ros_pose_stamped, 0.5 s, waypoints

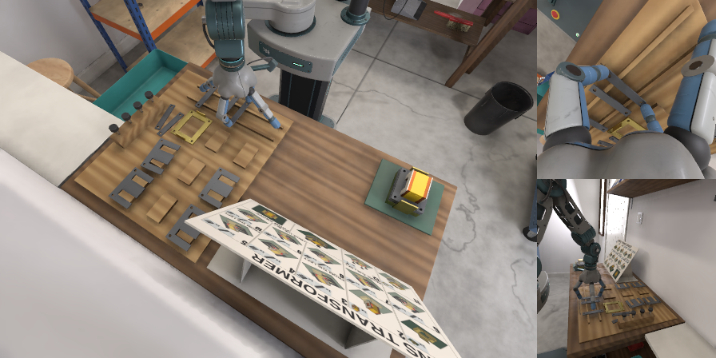R 377 13 36, 0 0 -100, 100 -1 0, 84, tips 0 -51 157, 124 0 138, 0 52 158, -124 0 138. Base. Camera 758 335 617, -37 -21 -91, -51 86 1
pose: {position: {x: 0.3768, y: 0.0132, z: 0.0361}, orientation: {x: 0.709, y: 0.705, z: 0.000, w: 0.001}}
gripper: {position: 0.0839}
thumb: {thumb_x: 0.0000, thumb_y: -0.0511, thumb_z: 0.1574}
index: {index_x: 0.1241, index_y: 0.0000, index_z: 0.1381}
middle: {middle_x: 0.0000, middle_y: 0.0518, middle_z: 0.1575}
ring: {ring_x: -0.1243, ring_y: 0.0000, ring_z: 0.1377}
base: {forward: 0.0000, left: 0.0000, turn_left: 0.000}

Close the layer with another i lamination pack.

pose: {position: {x: 0.3769, y: 0.0129, z: 0.0352}, orientation: {x: 0.709, y: 0.705, z: -0.001, w: 0.001}}
gripper: {position: 0.0569}
thumb: {thumb_x: 0.0000, thumb_y: -0.0328, thumb_z: 0.1543}
index: {index_x: 0.1191, index_y: 0.0000, index_z: 0.1421}
middle: {middle_x: 0.0000, middle_y: 0.0281, middle_z: 0.1533}
ring: {ring_x: -0.1183, ring_y: 0.0000, ring_z: 0.1427}
base: {forward: -0.0001, left: 0.0000, turn_left: 0.000}
